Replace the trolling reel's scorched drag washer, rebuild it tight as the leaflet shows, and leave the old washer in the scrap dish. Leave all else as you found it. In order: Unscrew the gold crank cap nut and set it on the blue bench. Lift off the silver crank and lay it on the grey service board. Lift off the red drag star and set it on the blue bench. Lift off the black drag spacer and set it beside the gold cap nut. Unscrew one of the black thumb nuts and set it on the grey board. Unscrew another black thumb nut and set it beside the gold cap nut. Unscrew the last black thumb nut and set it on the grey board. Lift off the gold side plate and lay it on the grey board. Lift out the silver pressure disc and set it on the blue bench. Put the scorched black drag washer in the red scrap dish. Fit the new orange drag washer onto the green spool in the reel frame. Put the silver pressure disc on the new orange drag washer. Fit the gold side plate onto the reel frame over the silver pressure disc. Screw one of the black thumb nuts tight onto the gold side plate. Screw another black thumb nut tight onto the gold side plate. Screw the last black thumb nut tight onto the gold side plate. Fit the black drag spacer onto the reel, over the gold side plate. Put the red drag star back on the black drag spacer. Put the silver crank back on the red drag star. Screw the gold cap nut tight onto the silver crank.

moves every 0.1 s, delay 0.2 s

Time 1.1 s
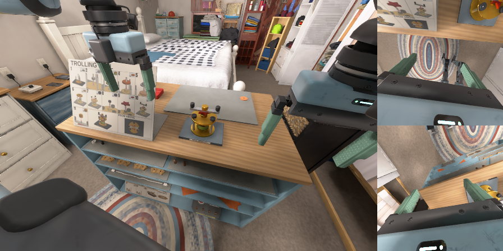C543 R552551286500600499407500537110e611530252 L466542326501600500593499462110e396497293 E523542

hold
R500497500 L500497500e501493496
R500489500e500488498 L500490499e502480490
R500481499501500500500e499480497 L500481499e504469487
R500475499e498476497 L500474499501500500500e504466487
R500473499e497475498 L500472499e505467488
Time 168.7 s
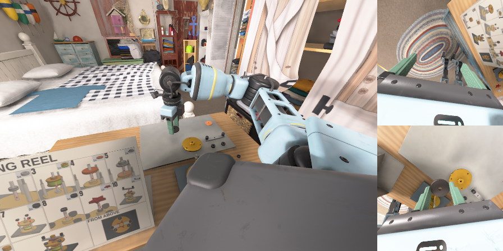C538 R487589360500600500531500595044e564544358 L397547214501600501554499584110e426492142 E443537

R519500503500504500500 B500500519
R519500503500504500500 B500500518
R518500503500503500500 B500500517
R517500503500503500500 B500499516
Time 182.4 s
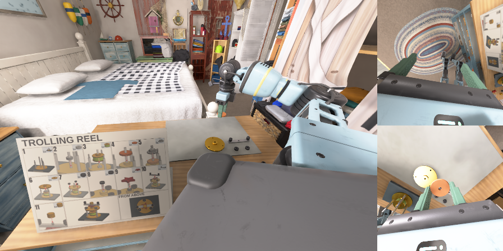C538 R543589390501600501554499584044e600548341 L397546214500600501554499584110e425492142 E443537

R484501487
R492500494
hold
hold
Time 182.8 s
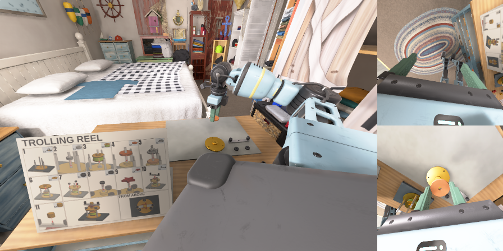C538 R534589382501600500554499584044e598547343 L397546214500600501554499584110e425492142 E443537

hold
E508501
E529504
E552508
E562510
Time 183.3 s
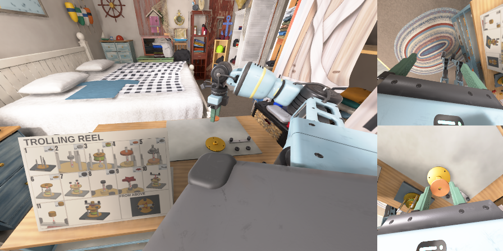C538 R536589381501600500555500584044e600547341 L397546216500600501555499583110e424492143 E444537

E550508
hold
hold
hold
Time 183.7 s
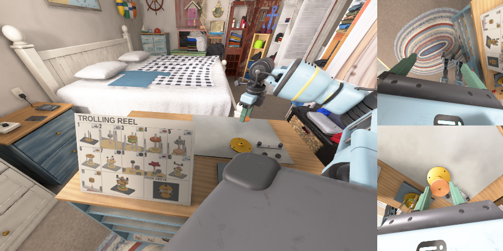C540 R569588370501600500573500569044e623547316 L396546241501600501573499569110e406491164 E457539

hold
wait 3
R499500500
R498500500500499500500 B500500499
R497500501 B500500497
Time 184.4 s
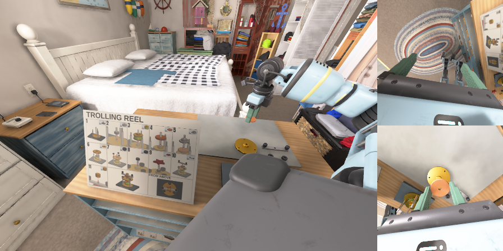C540 R573588368501600500574500567044e625547313 L396546244501600501574499567110e405491166 E458539

R496500502 B500500496
R494500502500499501500 B500500495
R493500502 B500500494
R492500503500498500500 B500500493
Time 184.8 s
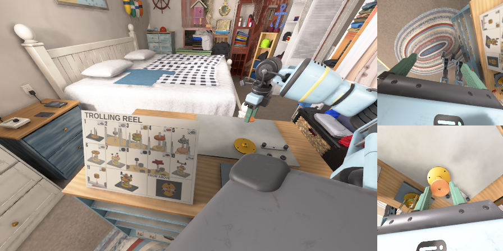C540 R572588369501600500574500568044e624547314 L396546244501600501574499567110e405491166 E458539

R490500503 B500500492
R489500503500498500500 B500500490
R488500504500498500500 B500500489
R487500504500498500500 B500500488
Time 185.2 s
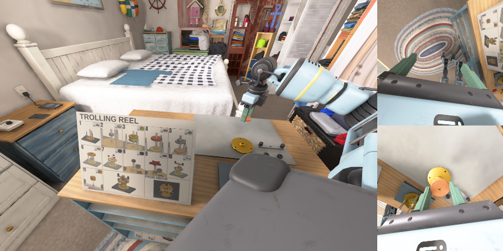C540 R567588370500600499572500570044e622547317 L396546244501600501574499567110e405491166 E458539

R486500504500497500500 B500500487
R485500504500497500500 B500501486
R483500504500497500500 B500501486
R482500504501497500500 B500500485
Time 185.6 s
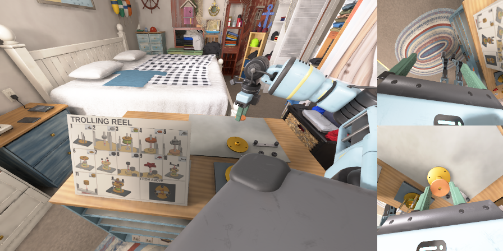C540 R562588372500600499569500572044e618547321 L396546244501600501574499567110e405491166 E458539

R481500505501497500500 B500500483
R481500505500497500500 B500500482
R479500504500496500500 B499500482
R477500504500496500500 B499500481
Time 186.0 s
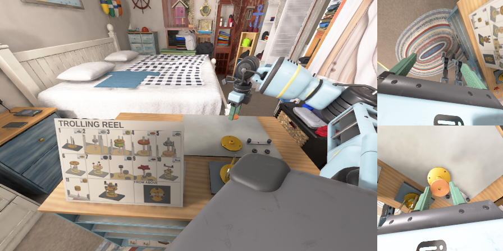C540 R553588374500600500566500575044e612547326 L396546244501600501574499567110e405491166 E458539

R477500504500496500500 B500500480
R477500504500496500500e483498513 B500501479
R476500504500496500500e484497511 B500501479
R475499503500496500500 B500500478
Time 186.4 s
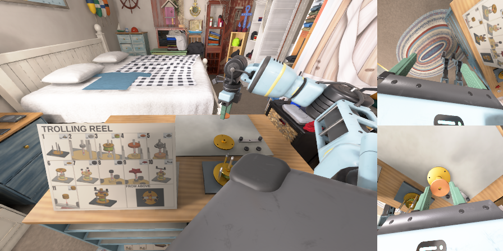C540 R544589375500600500561500579044e605548332 L396546244501600501574499567110e405491166 E458539

R474500502500495500500 B500500478
R474500503500495500500 B500500477
R473500502500495500500 B500500477
R472500501500496500500 B500500476
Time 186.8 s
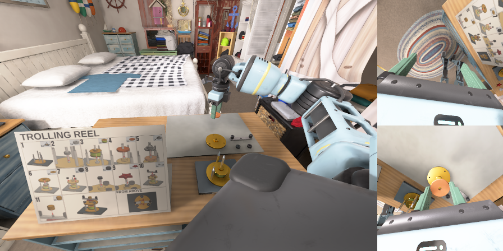C540 R533589376501600500555500583044e597547337 L396546244501600501574499567110e405491165 E458539

R472500501500496500500 B500501476
R472500501501495501500 B500501476
R472500500501495501500 B500500476
R472499499500495500500 B499500475
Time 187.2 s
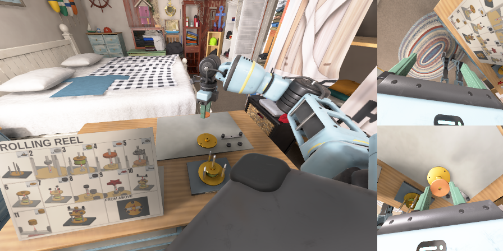C540 R520589377501600499549500587044e587547342 L396546244501600501574499567110e405491165 E458539

R471500499500495500500 B499500475
R471500498500495500500 B500500475
R471500498500495500500e476496505 B500501475
R472500498500495500500 B500501475
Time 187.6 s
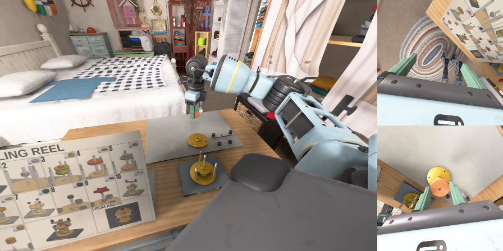C540 R508589377500600500543500590044e576547345 L396546244501600501574499567110e405491165 E458539

R472499496500495500500 B500500476
R472499496500495500500 B500500476
R473500496501495500500 B500500476
R473500495501495500500 B500500476
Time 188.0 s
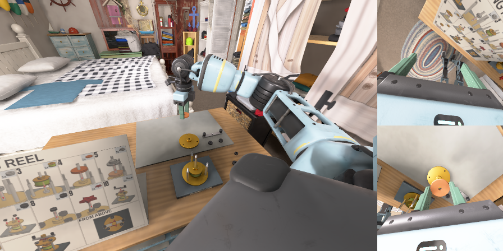C540 R497588375501600499536500593044e567546346 L396546244501600501574499567110e405491167 E458539

R473500495500496500500 B500501476
R474500495500496500500 B500501477
R474500494500495501500 B500500478
R475500494500495501500 B500500478
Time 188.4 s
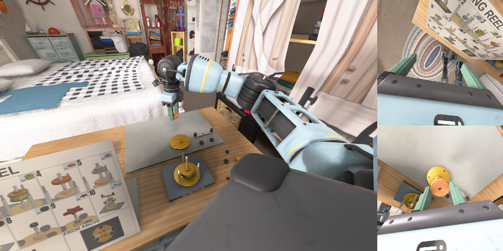C540 R484588373501600500529500596044e554546347 L396546244501600501574499567110e405491165 E458539

R477500494500496500500 B499500478
R477500494500496500500 B499500479
R477500493500496500500 B500500480
R478500493500496500500 B500501481
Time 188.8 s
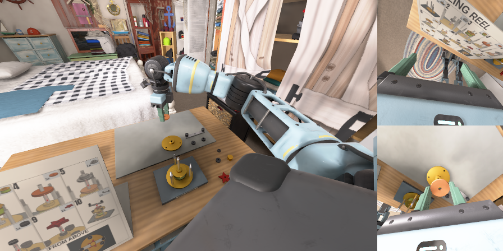C540 R473588370500600500522500598044e545545346 L396546244501600501574499567110e405491165 E458539

R480500493501496500500 B500501482
R481500493501497500500 B500500482
R482500494500497500500 B500500483
R483500494500497500500 B500500484
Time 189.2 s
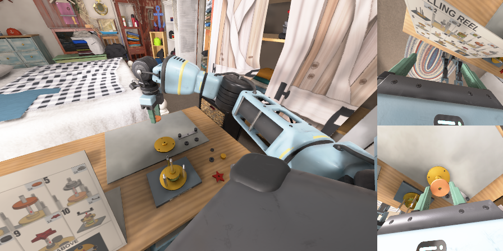C540 R465588368500600500517500599044e537545344 L396546244501600501574499567110e405491166 E458539

R484500494500497500500 B500500485
R484500494500497500500 B500500486
R486500494500497500500 B500500487
R488500494 B500500488
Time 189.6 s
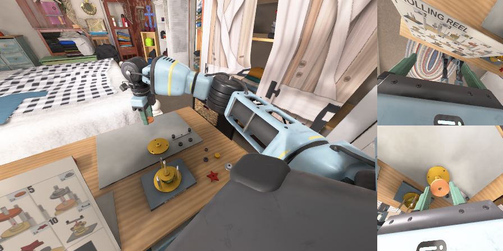C540 R456588365500600500512500599044e529544342 L396546244501600501574499567110e405491166 E458539

R489500495500498500500 B500500489
R490500496500498500500 B500500490
R490500496500498500500 B500500491
R492500496 B500501492
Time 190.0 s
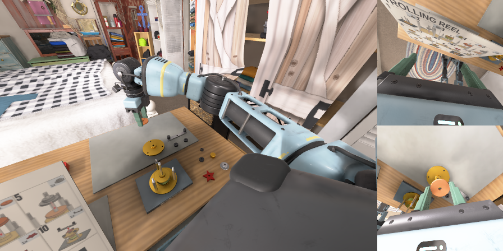C540 R451588362501600500508500600044e523544339 L396546244501600501574499567110e405491166 E458539

R493500496500499500500 B500501493
R494500498500499500500 B500500494
R496500498500499500500 B500500496
R498500499 B500500497
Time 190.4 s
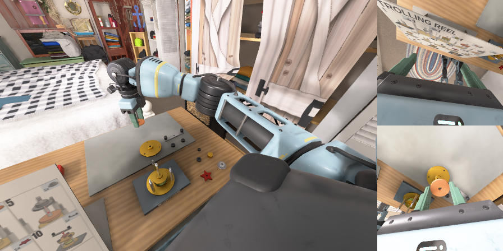C540 R448588361501600500507500600044e520544338 L396546244501600501574499567110e405491166 E458539

R498500499
hold
hold
hold
